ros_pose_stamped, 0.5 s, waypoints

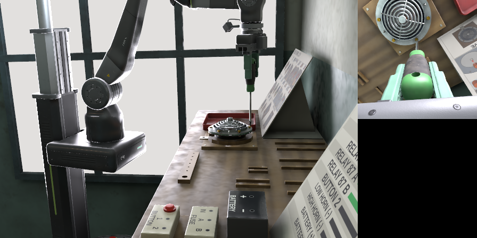R 631 -39 222, 0 0 -100, 26 97 0, 31. Base. Camera 893 -1253 378, -38 90 -23, 93 38 -4
pose: {position: {x: 0.6311, y: -0.0388, z: 0.2216}, orientation: {x: 0.130, y: 0.991, z: 0.002, w: 0.002}}
gripper: {position: 0.0314}
base: {forward: 0.0000, left: 0.0000, turn_left: 0.000}

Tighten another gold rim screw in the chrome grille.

pose: {position: {x: 0.6272, y: -0.0426, z: 0.2198}, orientation: {x: 0.611, y: 0.792, z: 0.001, w: 0.001}}
gripper: {position: 0.0215}
base: {forward: 0.0000, left: -0.0001, turn_left: 0.000}
